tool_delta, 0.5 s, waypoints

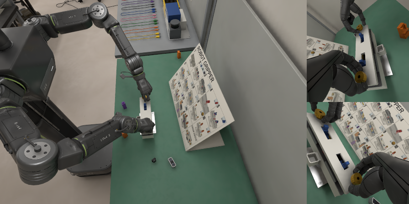R -89 787 369, -2 100 -1, 87 2 50, 25, tips 12 21 104, 20 58 105, 5 58 105, -9 36 47, -18 35 43. L -101 787 564, 0 100 2, -50 -1 87, 25, tips 13 -21 104, 21 -58 105, 6 -58 105, -8 -36 47, -18 -35 43. Base. Camera 912, -5 83 56, 100 7 0

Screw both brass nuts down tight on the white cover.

R497502498498499412501t500499500i500499500m500500500r500499500l500500500 L502500499501502412502t500501500i500499500m500500500r500502506l501502505 B500500500
